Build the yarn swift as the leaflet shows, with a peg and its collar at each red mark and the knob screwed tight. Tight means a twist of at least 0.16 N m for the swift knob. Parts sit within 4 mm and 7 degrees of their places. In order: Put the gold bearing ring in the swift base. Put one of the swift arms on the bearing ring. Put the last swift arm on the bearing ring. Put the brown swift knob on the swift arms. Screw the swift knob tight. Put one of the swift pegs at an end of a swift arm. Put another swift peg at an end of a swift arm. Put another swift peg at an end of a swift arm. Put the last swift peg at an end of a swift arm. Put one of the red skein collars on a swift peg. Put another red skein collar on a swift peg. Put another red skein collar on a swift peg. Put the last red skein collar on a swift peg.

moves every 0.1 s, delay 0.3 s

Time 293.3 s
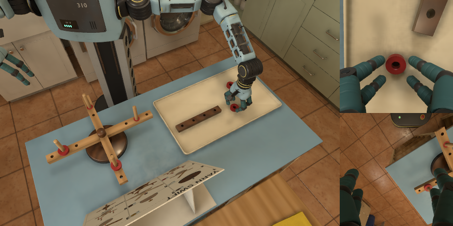C557 R370646383499600501600501492112t519434631i519566631m481566631r481434631e310624416 L575714403499600500433499574035t518526631i519475631m481475631r481525631e541627465

L500501501
L500504501
L500506501
L499507501
L499507501
L498507501
L499506501
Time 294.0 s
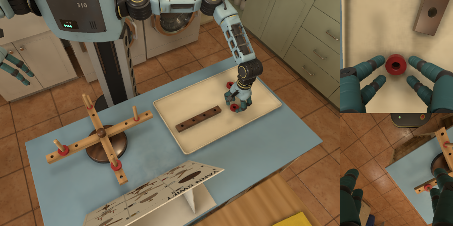C557 R370646383499600501600501492112t519434631i519566631m481566631r481434631e310624416 L576715404499600500433499574035t518526631i519475631m481475631r481525631e541627465

L499505501
L499503501
L499502501
hold
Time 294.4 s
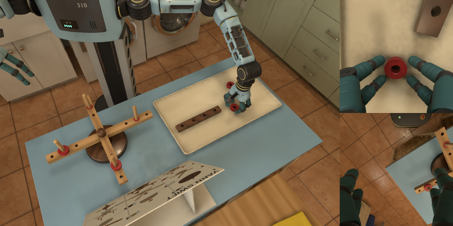C557 R370646383499600501600501492112t519434631i519566631m481566631r481434631e310624416 L575718404499600500433499574035t518526631i519475631m481475631r481525631e542628464

hold
Lt500496501i500504501m500505500r500496501
hold
Lt500496500i500505500r500496500
Lt500495500i500506500m500506500r500495500
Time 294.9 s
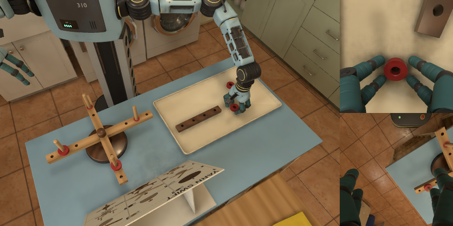C557 R370646383499600501600501492112t519434631i519566631m481566631r481434631e310624416 L575719404499600500433499574035t518526631i519475631m481475631r481525631e542628463

Lt500494500m500506500r500494500
Li500506500m500506500
Lt500495500i500507499m500506500r500495500
Lt500499500i500508499m500501500r500494500
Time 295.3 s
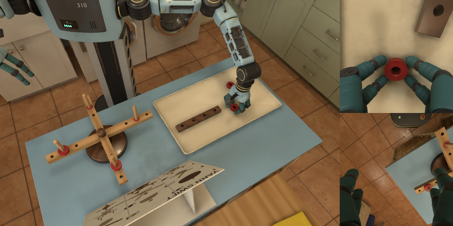C557 R370646383499600501600501492112t519434631i519566631m481566631r481434631e310624416 L575719403499600500433500574026t518520631i519478632m481479631r481521631e542628463

Lr500497500
Lt500497499i500504499m500506498r500496499
Lt500491497i500510496m500514495r500490496
Lt500487495i500517493m500521492r500483493
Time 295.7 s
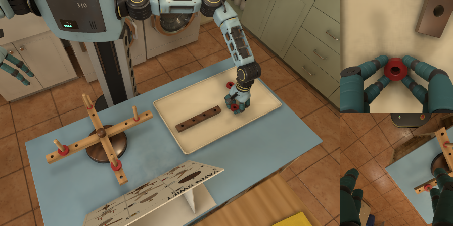C557 R370646383499600501600501492112t519434631i519566631m481566631r481434631e310624416 L575719403499600500433500574018t518517632i519482632m481482632r481516632e542628463

Lt500486494i500520491m500521491r500480490
Lm500519492
Lr500480491
Lt499489496r500482492
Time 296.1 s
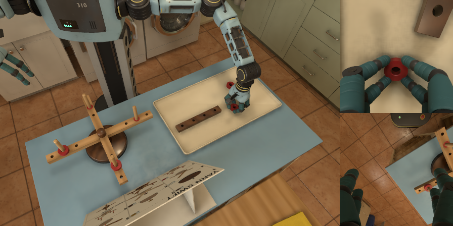C557 R370646383499600501600501492112t519434631i519566631m481566631r481434631e310624416 L575719404499600500433499574014t519514631i519484631m481485631r481515631e542628463

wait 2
L499498500
L499497500
L500494501
L500491502
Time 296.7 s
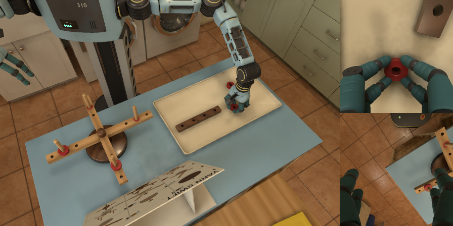C557 R370646383499600501600501492112t519434631i519566631m481566631r481434631e310624416 L575719404499600500433499574013t520513630i519485631m481486631r481514631e542628463

L499489502
L499488501
L499488500
L499488500
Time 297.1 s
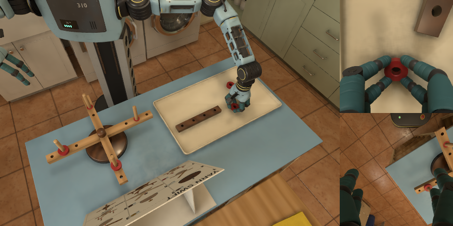C557 R370646383499600501600501492112t519434631i519566631m481566631r481434631e310624416 L575717404499600500433499574012t520513630i519485631m481486631r481514631e541627464

L499489501
L499489501
L500490501
L500492501i501517493m501519492r501481492
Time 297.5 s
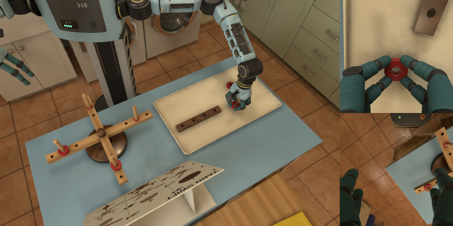C557 R370646383499600501600501492112t519434631i519566631m481566631r481434631e310624416 L575713403499600500433499574012t520513630i519485631m481486631r481514631e541626465

hold
hold
hold
Li501517492m501519491r501481491
